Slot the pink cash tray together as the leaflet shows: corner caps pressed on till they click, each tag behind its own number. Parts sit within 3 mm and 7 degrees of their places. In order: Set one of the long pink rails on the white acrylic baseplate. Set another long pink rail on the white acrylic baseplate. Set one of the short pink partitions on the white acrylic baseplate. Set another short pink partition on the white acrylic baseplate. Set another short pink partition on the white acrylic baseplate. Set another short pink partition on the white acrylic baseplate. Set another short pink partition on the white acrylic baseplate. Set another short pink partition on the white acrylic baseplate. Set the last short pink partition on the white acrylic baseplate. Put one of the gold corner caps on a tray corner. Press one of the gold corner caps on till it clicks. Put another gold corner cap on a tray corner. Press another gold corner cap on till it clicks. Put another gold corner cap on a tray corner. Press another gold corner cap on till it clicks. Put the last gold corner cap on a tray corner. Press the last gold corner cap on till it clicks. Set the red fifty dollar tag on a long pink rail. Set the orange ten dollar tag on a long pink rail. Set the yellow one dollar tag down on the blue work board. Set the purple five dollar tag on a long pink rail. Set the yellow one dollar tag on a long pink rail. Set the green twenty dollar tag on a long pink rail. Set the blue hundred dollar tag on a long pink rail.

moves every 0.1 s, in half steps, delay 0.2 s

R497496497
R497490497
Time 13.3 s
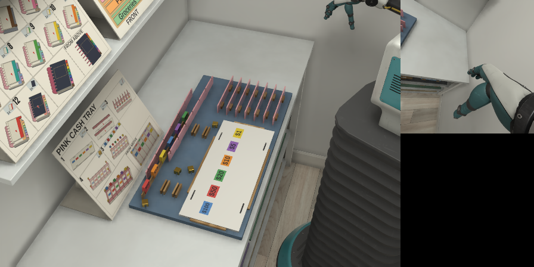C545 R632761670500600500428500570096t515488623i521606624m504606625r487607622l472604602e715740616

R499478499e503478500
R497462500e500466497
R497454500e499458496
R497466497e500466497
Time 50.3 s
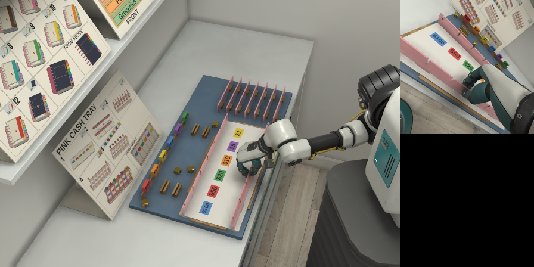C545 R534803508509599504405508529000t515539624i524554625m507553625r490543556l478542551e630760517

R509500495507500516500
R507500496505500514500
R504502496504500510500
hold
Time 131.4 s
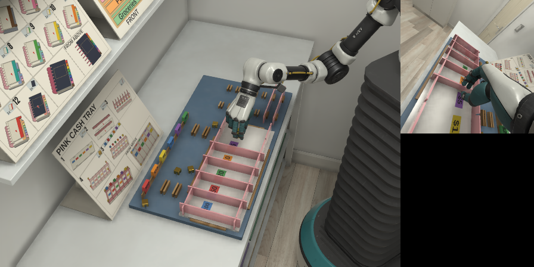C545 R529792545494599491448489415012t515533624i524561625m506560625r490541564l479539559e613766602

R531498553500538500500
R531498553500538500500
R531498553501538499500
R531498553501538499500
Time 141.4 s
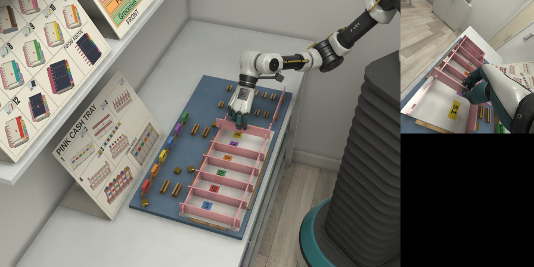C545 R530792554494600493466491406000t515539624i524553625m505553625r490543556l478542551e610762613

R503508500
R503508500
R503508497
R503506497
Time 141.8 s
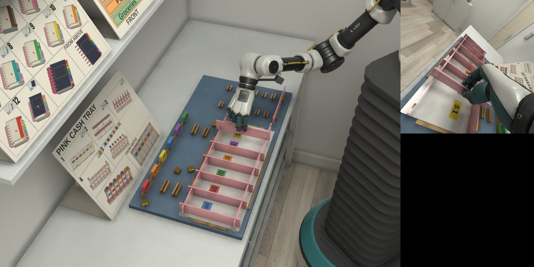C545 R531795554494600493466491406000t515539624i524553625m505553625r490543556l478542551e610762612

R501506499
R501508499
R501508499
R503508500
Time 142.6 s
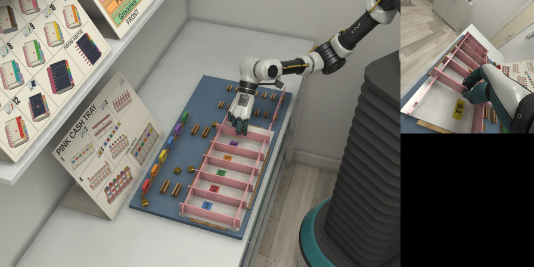C545 R531799554494600493466491406000t515539624i524553625m505553625r490543556l478542551e612763611

R501508499
R501506499
R501506499
R503508500
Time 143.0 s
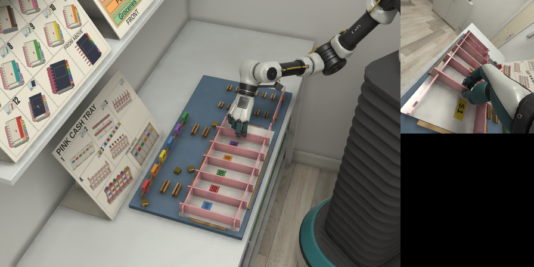C545 R530802554494600493466491406000t515539624i524553625m505553625r490543556l478542551e612764611

R504506499
R503502497
hold
hold
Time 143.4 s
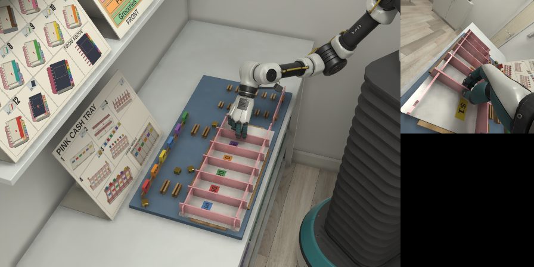C545 R531803554494600493466491406000t515539624i524553625m505553625r490543556l478542551e612764610

hold
Rt501508497i499496498m500496498
Rt500501500i500499500m500499500
Rt500498500i500502500m500502500
Rt500496500i500504500m500504500
Rt500496500i500505500m500505500
Ri500505500m500505500
Rt500499500i500504500m500504500r500498504l500499501
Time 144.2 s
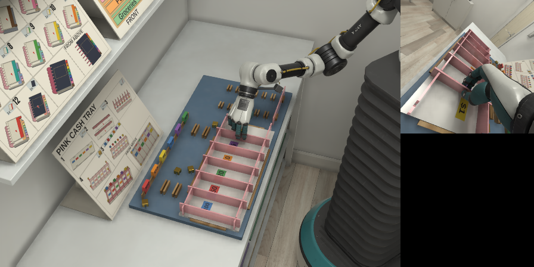C545 R531804554494600493466491406005t514535624i524555625m505556625r490543556l478542551e612764610

Rt501500500r500499504l501498505
R503486500m501501500r500498507l501498504
R503464500l501499505
R507450507500506500500r500499505l500499504
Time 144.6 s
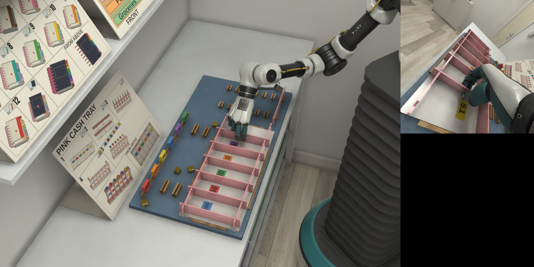C545 R531804554494600493466491406012t515533624i524560625m505560625r490541560l478540554e612764610

R518450519500518500500r500500502l500499504
R529462530500530500500t500499501r500500501l500500502
R535480533500536500500r500500501
R536492535500538500500
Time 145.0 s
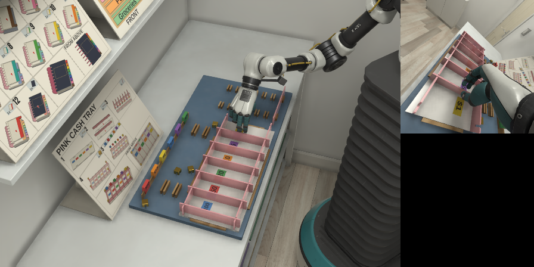C545 R533795556494600493458491410012t515533624i524560625m506560625r490540565l478539559e613763615

R534498536500538500500
R533498538500538500500
R534498536500538500500
R534498536500540500500
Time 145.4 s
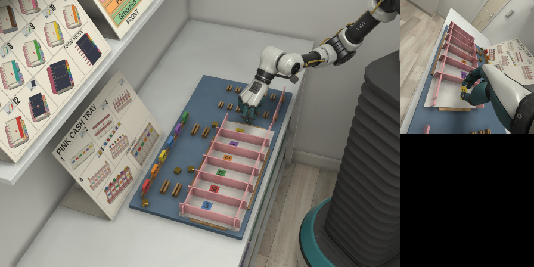C545 R539793564492600495437491423013t515532625i524560625m506560625r490540566l478539559e624764625

R533498535499540501500
R533498535499538501500
R533498535500538500500
R533500535501538499500
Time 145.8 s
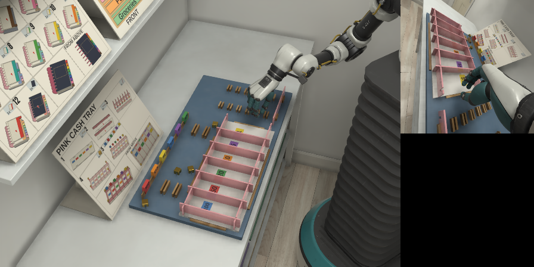C545 R547793573490599496416490447013t515532625i524560625m506560625r490540566l478539559e635764631

R533500535500538500500
R533498535500538500500
R533498535500538500500
R532498536500538500500
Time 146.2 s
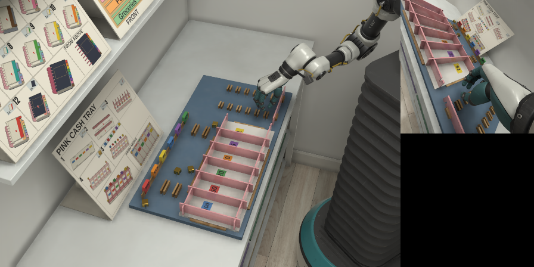C545 R554793581490599498404489473013t515532625i524560625m506560625r490540566l478539559e645764634

R530498535500538500500
R532500533501538499500
R533500535501538499500
R532500533500538500500
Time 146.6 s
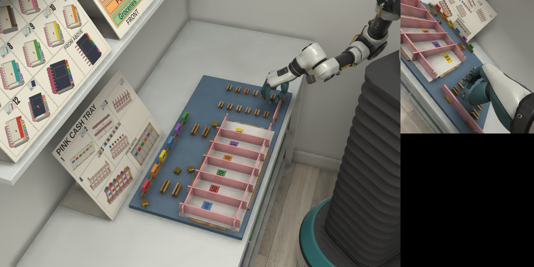C545 R561793590489599501401489501013t515532625i524560625m506560625r490540566l478539559e654764634

R529504533500536500500
R523514527500530500500
R514528514501518499500
R507530504501508499500
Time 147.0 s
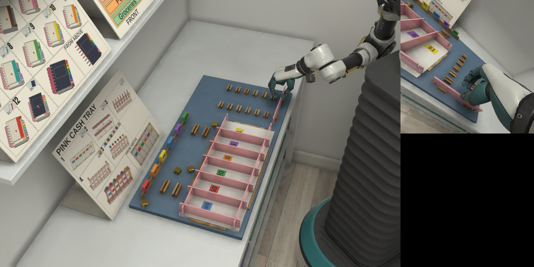C545 R568794597490599503405489528013t515532625i524560625m506560625r490540566l478539559e662764632

R501516499
hold
hold
hold
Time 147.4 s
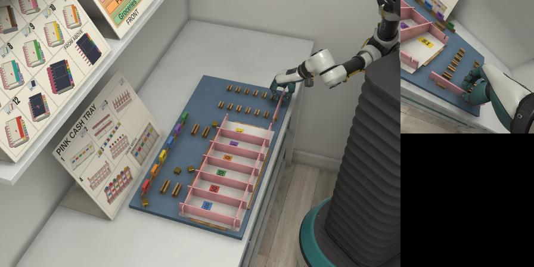C545 R569799599491599504406490534013t515532625i524560625m506560625r490540566l478539559e665764630

hold
R497498494
hold
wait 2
R496512496
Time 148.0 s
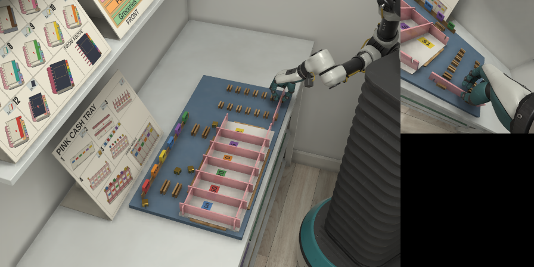C545 R569799599491599504406490534013t515532625i524560625m506560625r490540566l478539559e665765629

R494524494
R496528496
R500524497
R500514497
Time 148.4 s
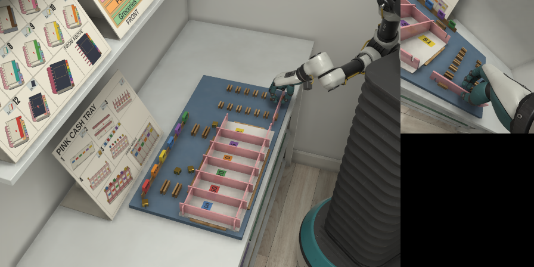C545 R568802598491599504406490534013t515532625i524560625m506560625r490540566l478539559e665765628

hold
hold
Rt500507500i500496501m500495500
hold
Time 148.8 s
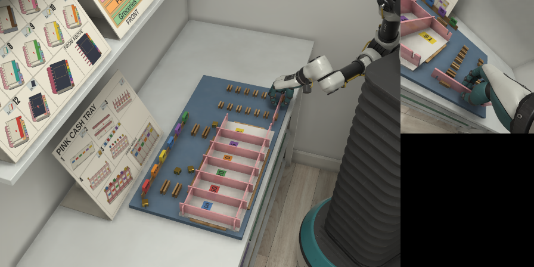C545 R568805598491599504406490534013t515532625i524560625m506560625r490540566l478539559e666765627

Rt500507500i499494500m500495500
Rt500506499i499493499m500494499
Rt500504499i500497499m500499499
Rt501509497i499496498m500497498r500500499
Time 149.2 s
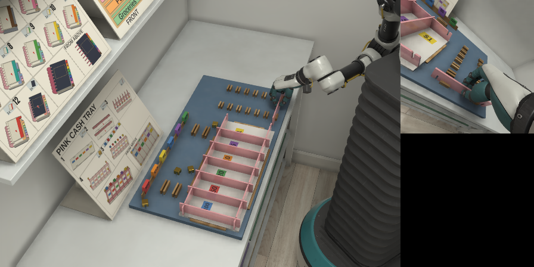C545 R568805598491599504406490534003t515538625i524556626m506556626r490540566l478539559e666765627

Rt502516494i498494497m499495497r500500497l501500497
Rt502518493i498492497m499493496
Rr500500497
R499494499t502516494r500500497l501500498
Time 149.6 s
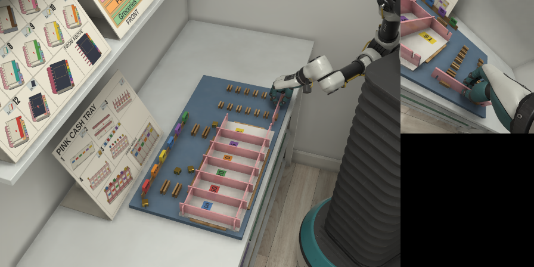C545 R568805598491599504406490534000t515540625i523554625m506555625r490540564l479539558e666765627

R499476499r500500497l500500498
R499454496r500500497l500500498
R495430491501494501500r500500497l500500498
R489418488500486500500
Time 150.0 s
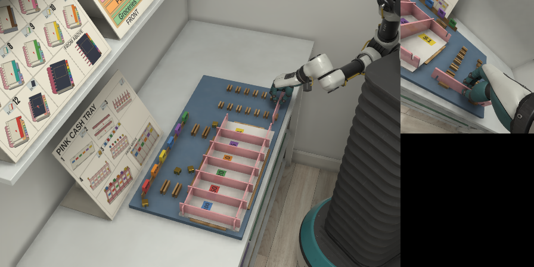C545 R568803599490599504406490534000t515540625i524554626m506555625r490540561l479539555e665765628

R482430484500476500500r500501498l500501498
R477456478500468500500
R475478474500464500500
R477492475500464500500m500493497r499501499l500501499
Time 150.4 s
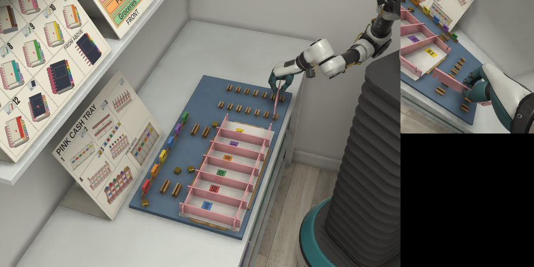C545 R565788596489599502403489521000t515540624i524554626m506555625r491540558l479540552e658763635

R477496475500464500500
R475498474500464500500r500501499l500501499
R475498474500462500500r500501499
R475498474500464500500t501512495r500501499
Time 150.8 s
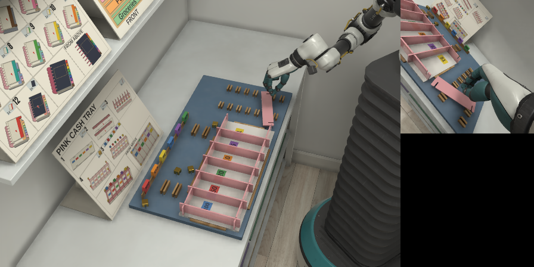C545 R560786592489599500401489494000t515545623i523552625m506552624r490541557l478541551e648756646

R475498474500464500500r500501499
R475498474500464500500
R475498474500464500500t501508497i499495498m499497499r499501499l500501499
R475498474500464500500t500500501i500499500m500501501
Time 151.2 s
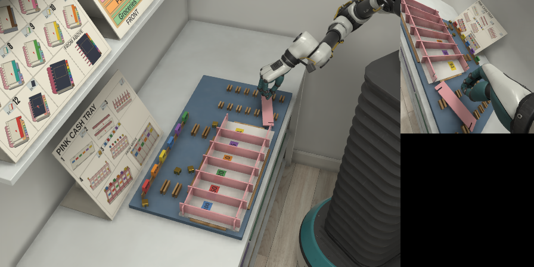C545 R555786587490599497406490468000t515545623i523553625m506552624r490543556l478542551e638747655

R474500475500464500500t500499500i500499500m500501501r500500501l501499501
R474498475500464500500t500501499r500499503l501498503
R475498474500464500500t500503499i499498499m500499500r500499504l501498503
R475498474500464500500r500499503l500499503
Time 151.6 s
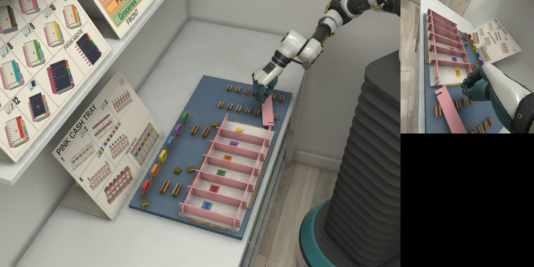C545 R549786582491599495418490444000t515544624i524553625m506553625r490543556l478542551e629741658

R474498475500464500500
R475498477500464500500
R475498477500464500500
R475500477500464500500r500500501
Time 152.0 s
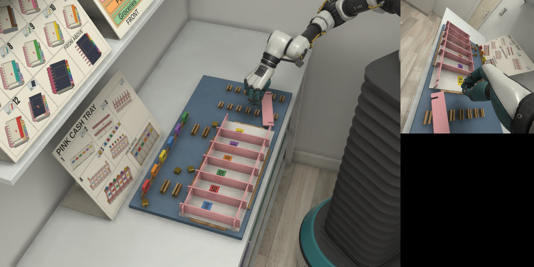C545 R545786578493600493434490426000t515544624i523553625m506553625r490541560l478540554e622742654

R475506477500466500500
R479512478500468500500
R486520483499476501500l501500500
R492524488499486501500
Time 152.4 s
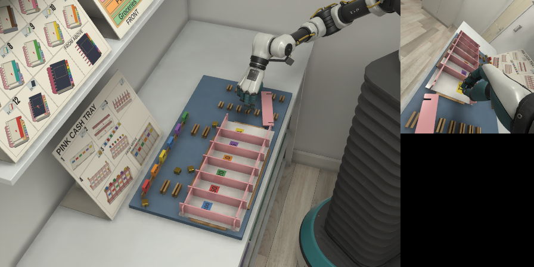C545 R539788573495600491458490410000t515544624i523553625m506553625r490541561l478540555e615747646

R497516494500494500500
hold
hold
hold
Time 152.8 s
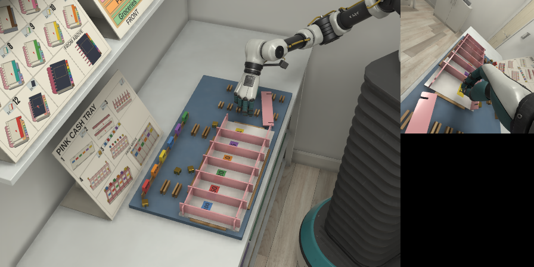C545 R537792571496599490467490406000t515544624i523553625m506553625r490541561l479540555e613751639

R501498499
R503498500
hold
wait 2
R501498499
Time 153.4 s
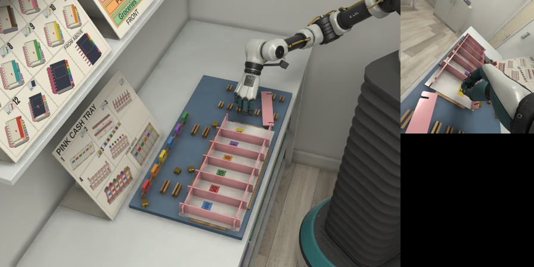C545 R537792571496599490467490406000t515544624i523553625m506553625r490541561l479540555e613751640

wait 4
Rt500501499
Rt500497500i500502500m500503500r500500502l500500502
Rt500491500i500506500m500507500r500498503l501498503
Rt500490501i500507501m500508501r500498504l501498503
Rr500499503l500499502
Ri500503500m500502500
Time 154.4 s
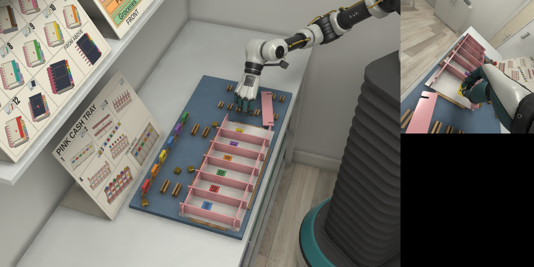C545 R537792571496599490467490406004t515538624i523557625m506558625r490540563l479539557e613751640

Rr500501501l500501501
hold
hold
Rl500500501
hold
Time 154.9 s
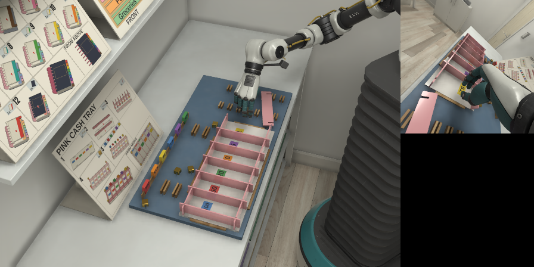C545 R537792571496599490467490406013t515533625i523561625m506561625r490540566l479539560e613751640

hold
B500500497
B499500486
B498500477
B498500477
B498500487
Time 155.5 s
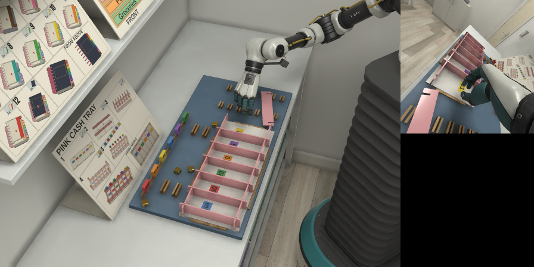C545 R537792575496599491464490407013t515533625i523561625m506561625r490540566l478539560e615751641

hold
hold
hold
hold
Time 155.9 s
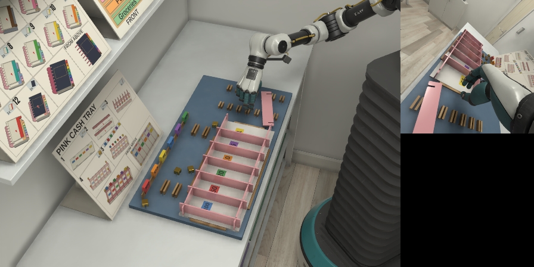C545 R539792580495599491461489409013t515533625i523561625m506561625r490540566l478539560e619751644

hold
hold
R506496503501506499500t500494500i500505500m500506500
R510498507503514497500t500482500i500517500m500518500
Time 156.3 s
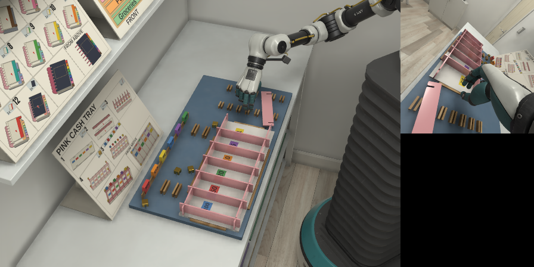C545 R539792580495599491461490409013t515533625i523561625m506561625r490540566l478539560e619751644

R514498512503524494500
R515498516503530494500
R517496517504534493500
R518496516504534493500
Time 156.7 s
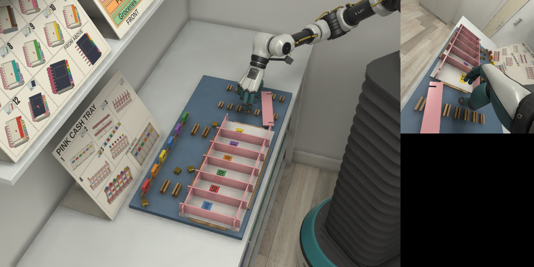C545 R541792582497600493449492414045t515517625i523577625m506577625r490540566l478539560e621750646

R518496516504534493500
R517498517504534493500
R517498517504534493500
R518498519504534493500
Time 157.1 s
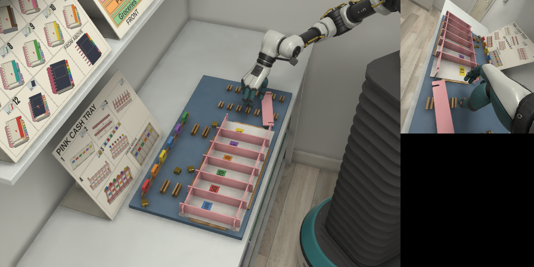C545 R545792586501600496429498430048t515515625i523578625m506579625r490540566l478539560e626749650

R518500519506534492500
R517498517507534493500
R517498517506534492500
R518498516504534493500
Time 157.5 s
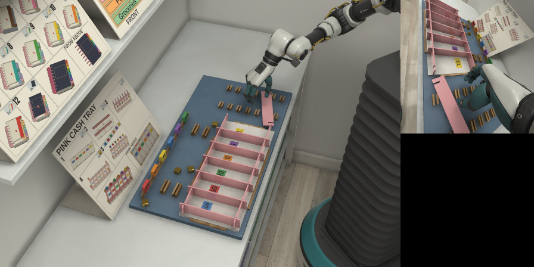C545 R548792591506600498413504450048t515515625i523578625m506579625r490540566l478539560e630749652

R518498519504534493500
R518498519506536492500
R517502517506534492500
R515508516504534493500
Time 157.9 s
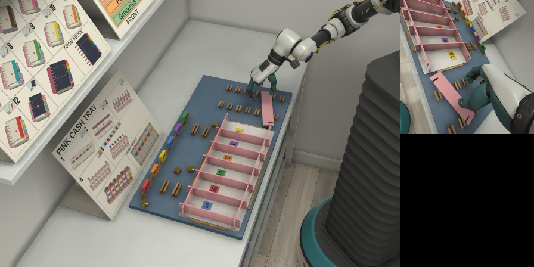C545 R552792596511599499404510474048t515515625i523578625m506579625r490540566l478539560e634750652

R515522516504532493500
R514536514506528494500
R510542510504518496500
R506538503503508497500
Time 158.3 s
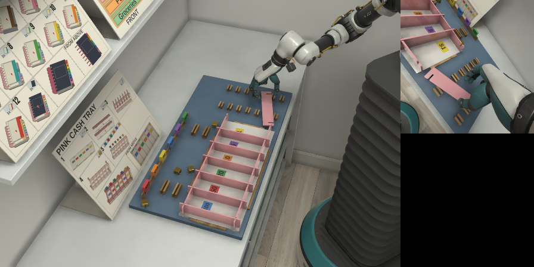C545 R555795599516599499401516496048t515515625i523578625m506579625r490540566l478539560e637755648

R501522499
R500506497500500500500
hold
hold
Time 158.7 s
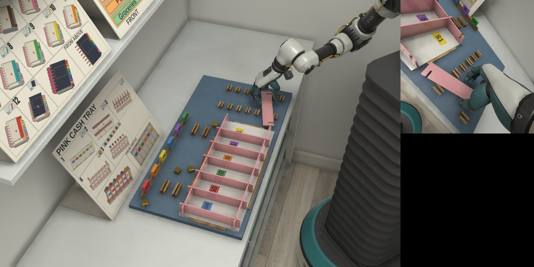C545 R557802601518598500402518505048t515515625i523578625m506579625r490540566l478539560e641760641

hold
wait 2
R499498496
hold
hold
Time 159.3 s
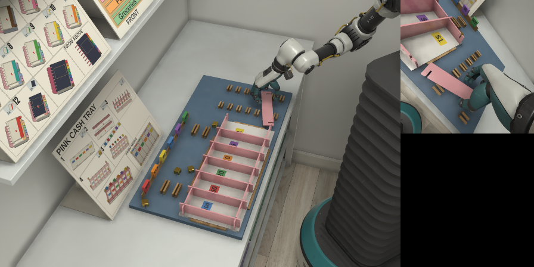C545 R557802601518598499402518505048t515515625i523578625m506579625r490540566l478539560e641760642

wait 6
R501500499
R501504499
R503508500
R503508500
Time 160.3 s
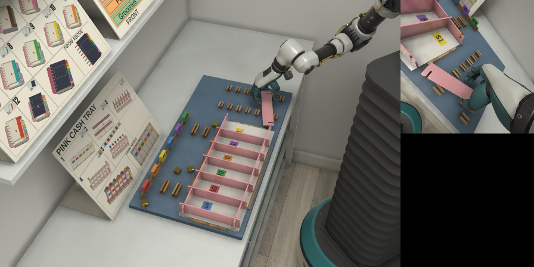C545 R557803601518598499402518505048t515515625i523578625m506579625r490540566l478539560e641760641

R501508499
R500508497
R500510497
R499510499
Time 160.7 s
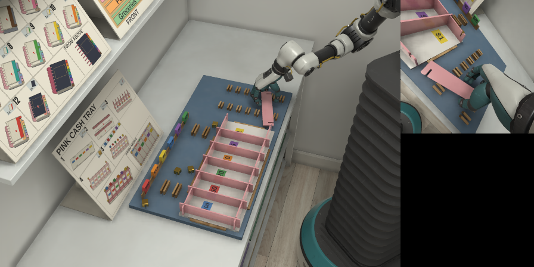C545 R557805601518598499402518505048t515515625i523578625m506579625r490540566l478539560e642761641

R499508499
R500508497
R500510497
R500510497
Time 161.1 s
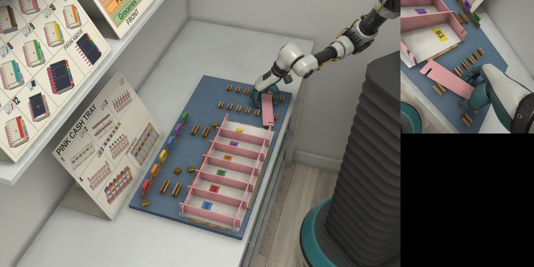C545 R557808601518598499402518505048t515515625i523578625m506579625r490540566l478539560e643762639

hold
R501498499
Ri501501500
Ri501501500
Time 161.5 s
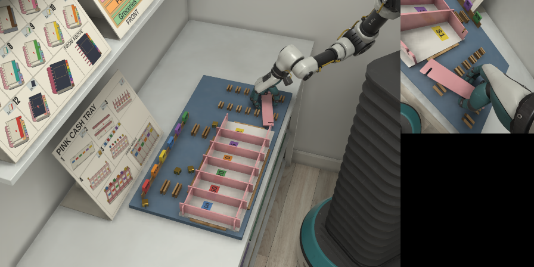C545 R557809601517598499402517505048t515515625i523578625m506579625r490540566l478539560e644762638

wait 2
Ri500501500
Rt500501500
R500498497500502506500t500506499i500498500m500498500r500500499l500500499
R503500497501502510500t500507499i500497500m500497500r500500497l501500497
R504498496501500507500t500507499i500496500m500497499
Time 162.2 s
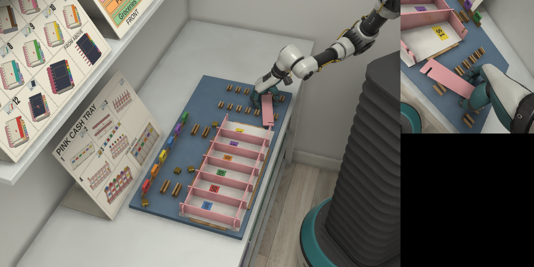C545 R557809601517599499402517505048t515516625i524578625m506579625r490540566l478539560e644762638

R504498496m500497500r500500497l501501497
R504498499500500497500t500504500i500497500m500497500r500500497l501500497
R504498499t500504500i499496500m500497500r500500497l500500498
R503496497500500497500t500504500m500497500r500500497l500500498
